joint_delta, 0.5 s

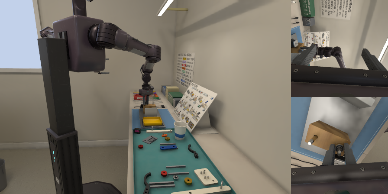R joints 75 14 -104 65 -68 -5 64, 526 -73 958, 0 -1 -100, -98 22 0, 21. L joints 26 105 -81 120 47 34 -13, 429 305 1241, 71 -71 0, 0 0 100, 110. Torso joints 930. Base. Camera -413 -919 1349, 72 65 -26, 67 -74 2

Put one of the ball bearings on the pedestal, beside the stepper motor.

R500496500492496507497513 L500499500499500500500500 B500500500
